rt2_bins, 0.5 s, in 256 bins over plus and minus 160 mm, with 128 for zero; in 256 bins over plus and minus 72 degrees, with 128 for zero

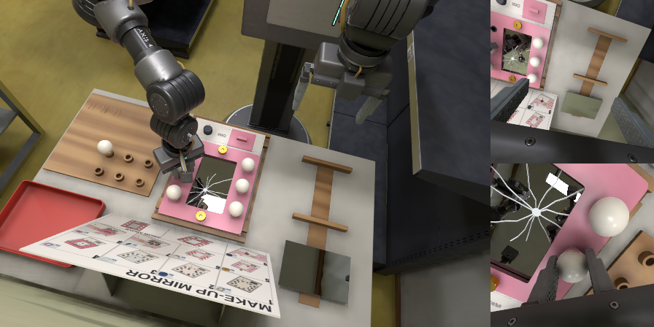R 570 -240 52, 0 0 -100, 67 -74 0, 35. L 525 49 354, 0 0 -100, 0 100 0, 110. Base. Camera 899 -81 767, -48 0 -88, -18 98 10

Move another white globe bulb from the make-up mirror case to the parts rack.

0 128 128 133 128 128 128 188 128 128 128 128 128 128 0 128 128 128
